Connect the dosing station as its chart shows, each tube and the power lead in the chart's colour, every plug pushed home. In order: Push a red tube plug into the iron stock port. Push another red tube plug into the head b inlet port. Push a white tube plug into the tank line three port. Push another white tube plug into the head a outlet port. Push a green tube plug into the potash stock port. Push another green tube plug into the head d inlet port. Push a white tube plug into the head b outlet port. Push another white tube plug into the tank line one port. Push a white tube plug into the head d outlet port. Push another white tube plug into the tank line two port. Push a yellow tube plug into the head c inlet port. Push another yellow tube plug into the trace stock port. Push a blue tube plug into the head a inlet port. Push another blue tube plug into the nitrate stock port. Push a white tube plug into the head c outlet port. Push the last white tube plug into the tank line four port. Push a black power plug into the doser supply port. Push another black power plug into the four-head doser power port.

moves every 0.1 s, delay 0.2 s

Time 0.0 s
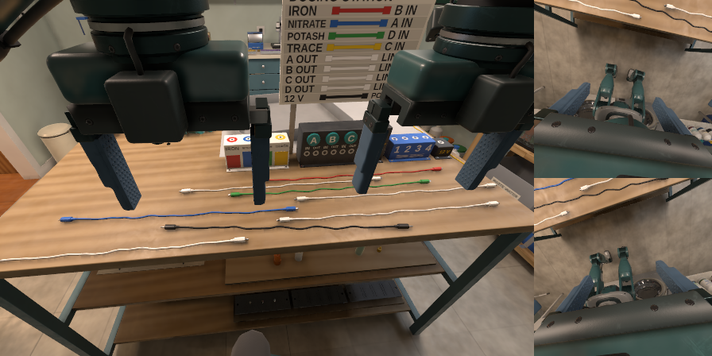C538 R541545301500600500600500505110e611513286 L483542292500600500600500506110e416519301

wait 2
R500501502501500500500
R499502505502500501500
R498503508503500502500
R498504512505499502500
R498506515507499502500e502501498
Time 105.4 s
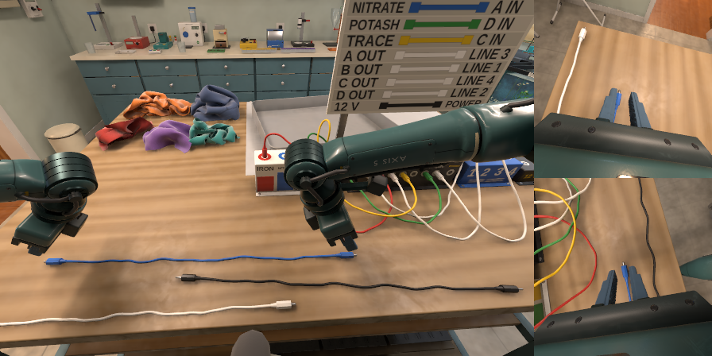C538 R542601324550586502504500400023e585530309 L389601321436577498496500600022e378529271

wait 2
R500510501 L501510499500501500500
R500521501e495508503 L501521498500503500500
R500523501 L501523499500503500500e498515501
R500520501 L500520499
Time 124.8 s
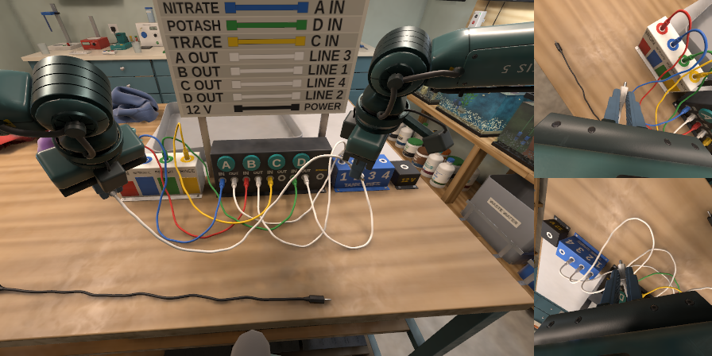C538 R544572343509596528446528421012e604508289 L432571328463586534567500574012e384521277

R505501504501501502500 L509502504500502500500
R511501508503503504500 L520504508500505500500
R518502513504505507500 L532506512500507500500
R521503516505506508500 L540508515500509500500
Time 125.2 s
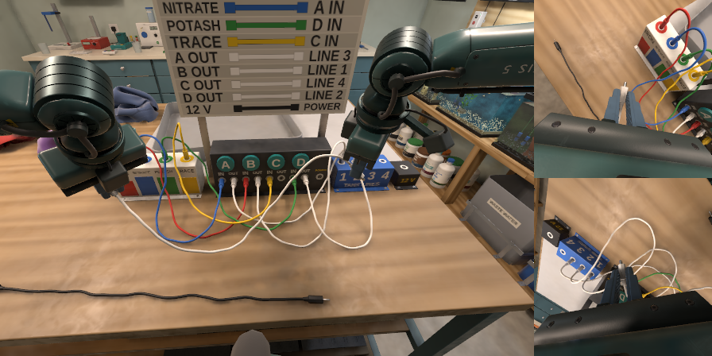C538 R547572345507595530444528422012e606510288 L436572330464587535570500571012e387520281

R524504519506507509500 L546509517500511500500
R526503521507507510500 L549510518500511500500
R528503521507507510500 L550510518501511499500
R527504521507508510500 L550509517501512499500e536500521
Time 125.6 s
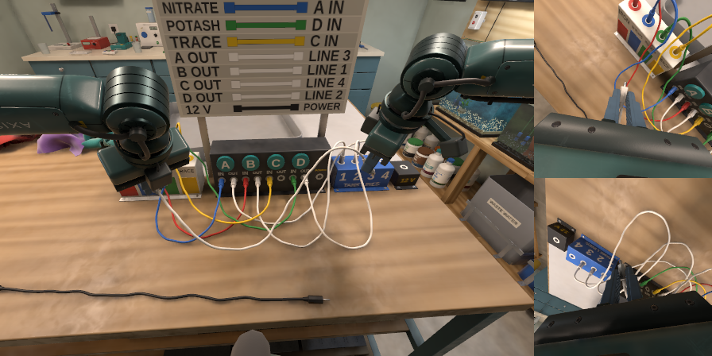C538 R555573352498593537434527430012e615517282 L453576336468586539579501562012e401520293

R527504521507508510500 L550510518500512500500
R527504520507507510500 L549511519500512500500
R526503521507507510500 L548512519500512499500
R525504521507508510500e508510490 L548512519501512499500
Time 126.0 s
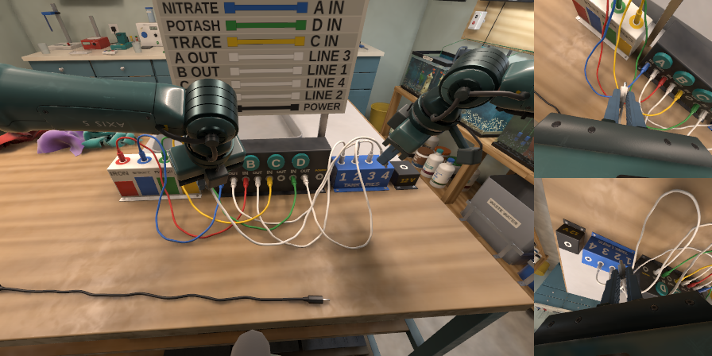C538 R568575361489588547423522441012e622525276 L475580344476586544588501547012e419522302

R525505523508508511500e507509491 L548513519501512500500
R525506525508509511500 L548515520501513500500
R521510528508509512500 L544519522500514499500
R515513530508508512500 L537523524500514499500
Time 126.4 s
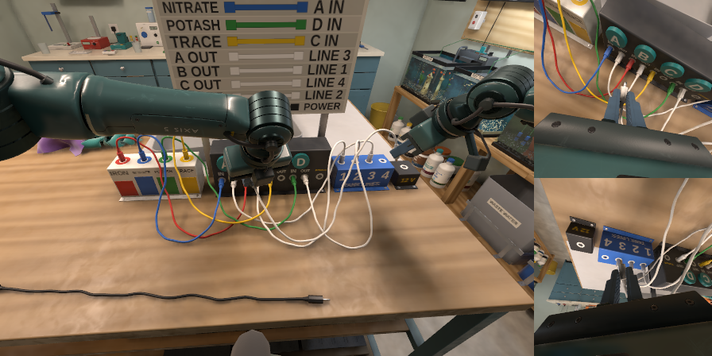C538 R579577371481579558413514453012e625529273 L497586353484586548595501530012e436527307

R506516529508508510500 L523527523501512500500
R497517526506507508500 L509527520501510500500
R493515520504505506500 L500522515500507499500
R495511514503503504500 L498515510500505500500
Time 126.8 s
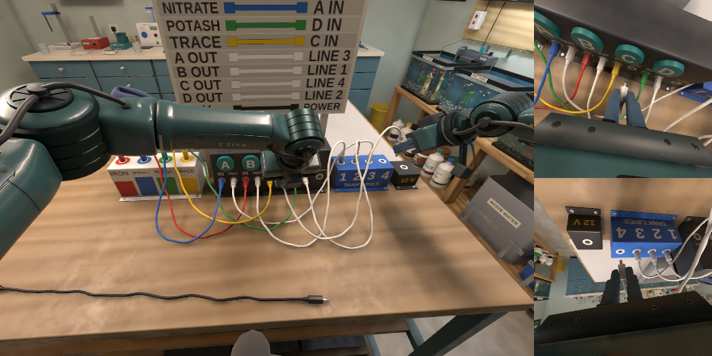C538 R584583384477569569406504465012e623533278 L510597362494586550599501512012e445535309

R498506506502501503500 L498508505
R499501502
hold
hold
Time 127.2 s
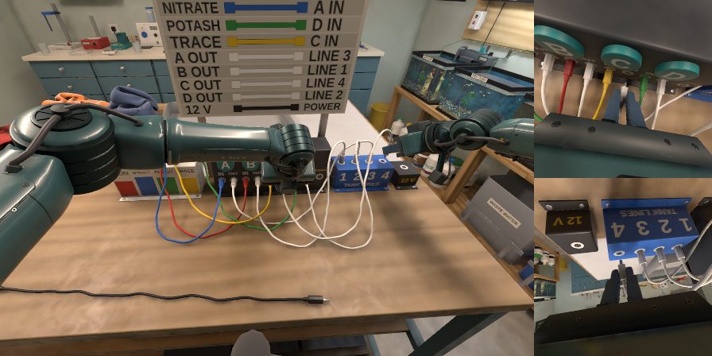C538 R583587389476565573405500469012e622535280 L510603366497586550600500505012e445538309

hold
hold
R499503500 L500500504
R499506501 L500500508
R500507501 L500500507
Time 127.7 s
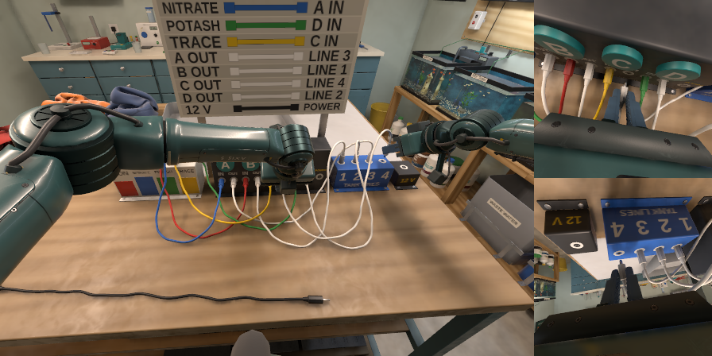C538 R583588389476565572405500469012e622535281 L510602367497586550600500506012e445538309

R501506500 L500500505
R501505499 L500500505
R500506500 L500500506
R500509500 L500500507
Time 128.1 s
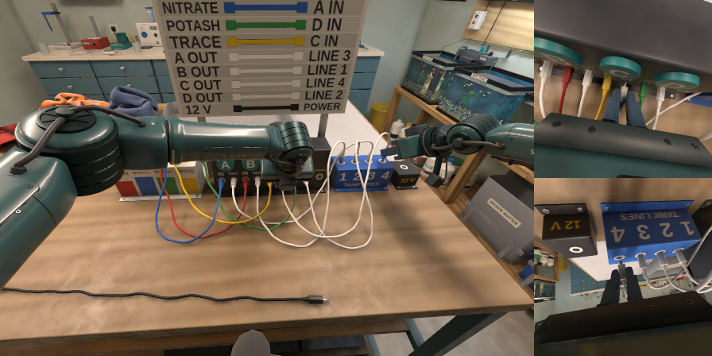C538 R583590389476565573405500469012e621536281 L510603369497586550600500506012e446539309

R500511500 L500500508
R499514499e497501505 L499499510
R499516499 L499499511
L499500510502500499500
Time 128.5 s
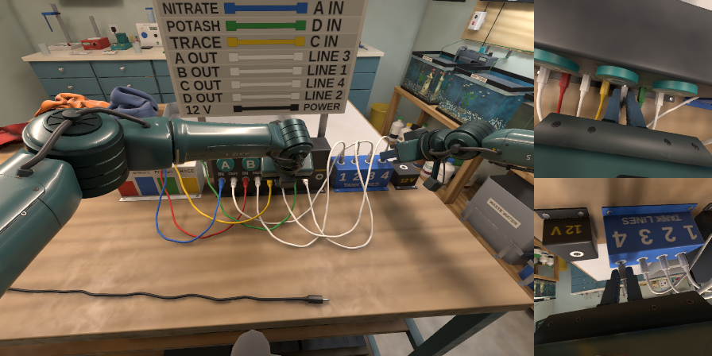C538 R583592390476563574405500469012e621536282 L510603372497587549600500505012e448540310

R500512499
R499512499497500499500
hold
hold
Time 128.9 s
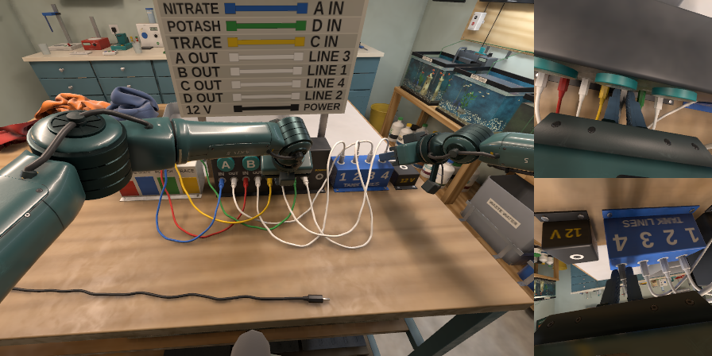C538 R583593390476563574405500469012e621536283 L510603373498587549600500505012e448540310

R500507500498500500500 L499499504501500500500
R500503500500500500500 L500499502500500500500
R500502500
R500502501500500500514 L499500502500500500515
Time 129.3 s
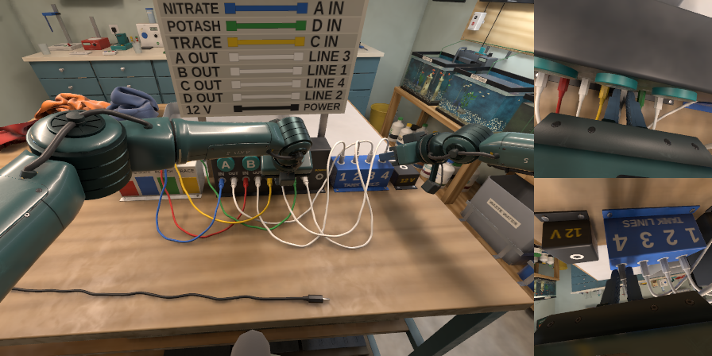C538 R583593390476563574405500469012e621536282 L510602373498587549600499505012e448540310

R500502501499500500510 L499500502501500500510
L500500501
L500500499500500500500
R500498498 L500498498
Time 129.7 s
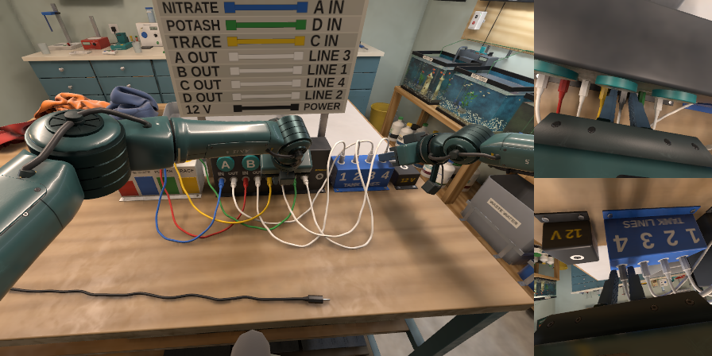C539 R583593389476563574405500469022e621536282 L510602373498587550600499506022e447540309

R502494492 L500491495
R505487485 L500482490
R507479475 L500472483
R506473468 L501465479
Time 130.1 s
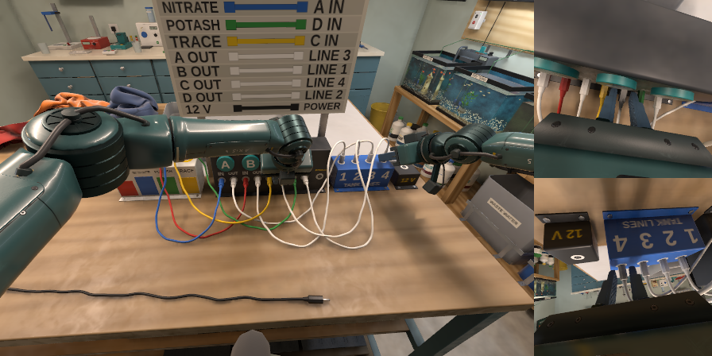C539 R584591386476563574405500469022e624536278 L510598370498587549600499506022e446537309

R505470463 L502461477
R502469460500499499500 L499461475
R495473458497497496500 L486466473500496500500
R487481458494495492500 L473474473500491500500
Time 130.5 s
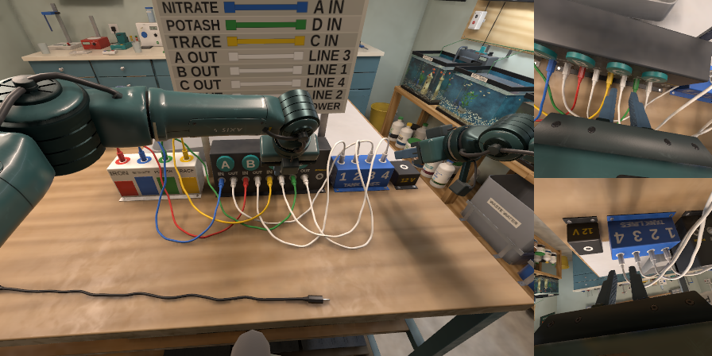C538 R586577370477563574405501469022e631537261 L510582360498587550600499505022e441526308

R481491464492492489500 L461486476499487500500
R478500472490491488500 L455496479499486500500
R477506477490490487500e496486511 L452503482499485500500
R477507478490490487500e494484515 L453506484499485501500
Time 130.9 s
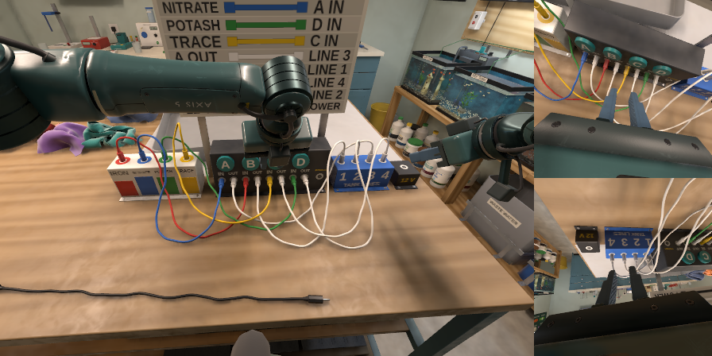C538 R579573354480574564410511459022e632537257 L494574349490587549597499522022e428520304

R477507478490491487500 L452506484499485501500
R477508479490491487500 L452506484500485500500
R477507479490491487500 L452506484500485500500
R478507479490491487500 L453506484499485501500
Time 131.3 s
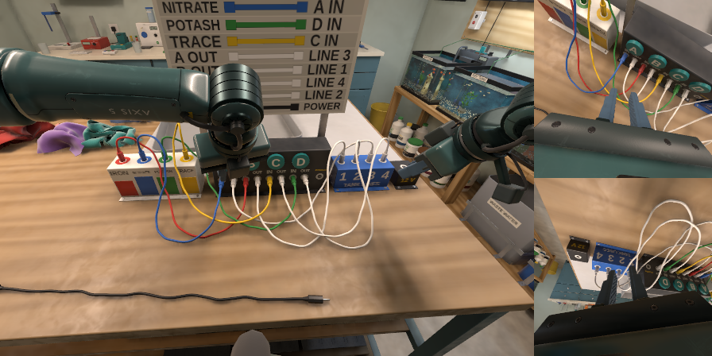C538 R570575346486584552418520446022e629531264 L476576343480587545591499541022e413520299

R478507479490491487500 L453506484499485501500
R479506479490491487500 L453506484500485500500e469502480
R479506480490490487500 L453506484500485500500e469502478
R479506480491490487500 L453506484499486500500
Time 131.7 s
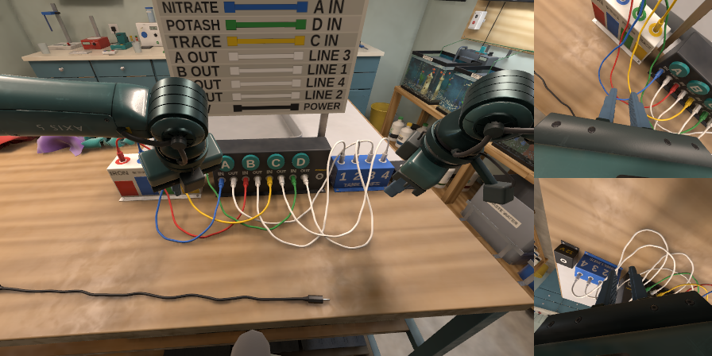C538 R559579335500593536434527430022e622523275 L452579335469587539578499563022e398521291

R479507479491491487500 L454506484499486501500
R479507479490491488500 L453506484500485501500
R479506479490491488500 L454505484500485500500
R479506480491491487500 L454506483500486500500
